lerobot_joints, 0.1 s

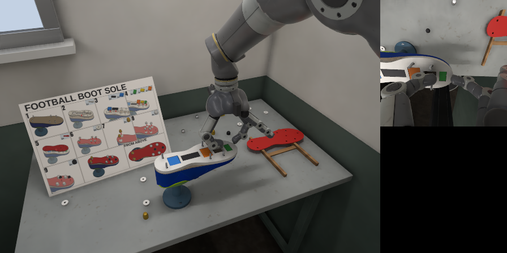R joints -44 49 -26 81 1 74 62, 604 271 169, -12 -7 -99, 34 -94 3, 29, tips 0 -27 158, 30 125 157, 0 25 161, -30 125 157. Torso joints 805. Base. Camera 27 379 656, 81 0 -59, -1 -100 -2
{"j1.pos": -43.6, "j2.pos": 49.4, "j3.pos": -26.5, "j4.pos": 80.7, "j5.pos": 0.6, "j6.pos": 74.2, "j7.pos": 62.4, "grip.pos": 19, "thumb_x.pos": 0.0, "thumb_y.pos": -26.9, "thumb_z.pos": 158.0, "index_x.pos": 30.3, "index_y.pos": 124.8, "index_z.pos": 156.9, "middle_x.pos": 0.0, "middle_y.pos": 25.4, "middle_z.pos": 160.7, "ring_x.pos": -30.3, "ring_y.pos": 124.6, "ring_z.pos": 157.1, "t1.pos": 805.4, "forward.pos": 0.0, "left.pos": 0.0, "turn_left.pos": 0.0}

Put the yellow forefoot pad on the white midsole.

{"j1.pos": -44.4, "j2.pos": 46.1, "j3.pos": -27.0, "j4.pos": 83.0, "j5.pos": 0.7, "j6.pos": 73.0, "j7.pos": 62.7, "grip.pos": 23, "thumb_x.pos": 0.0, "thumb_y.pos": -30.4, "thumb_z.pos": 157.9, "index_x.pos": 30.3, "index_y.pos": 124.6, "index_z.pos": 157.0, "middle_x.pos": 0.0, "middle_y.pos": 28.0, "middle_z.pos": 160.6, "ring_x.pos": -30.3, "ring_y.pos": 124.7, "ring_z.pos": 157.4, "t1.pos": 805.5, "forward.pos": 0.0, "left.pos": 0.0, "turn_left.pos": 0.0}
